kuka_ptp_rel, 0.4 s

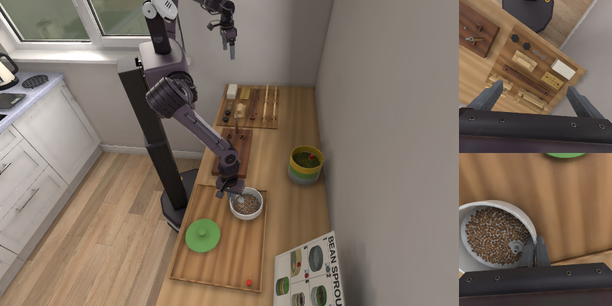R joints 23 128 -81 123 -30 7 42, 154 -525 35, 0 0 -100, -77 63 0, 3. L joints 155 28 -118 112 -76 54 167, 383 108 373, 0 0 -100, 0 100 0, 110. Torso joints 764. Base. Camera 10 -1100 956, 18 66 -73, 94 -33 -7

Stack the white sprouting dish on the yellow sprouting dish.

R: PTP_REL {A1 0.43, A2 3.04, A3 2.22, A4 1.68, A5 -1.85, A6 2.00, A7 0.74}
R: GRIP(0.0)
L: PTP_REL {A1 0.03, A2 0.09, A3 -0.02, A4 0.06, A5 -0.01, A6 -0.02, A7 -0.02}
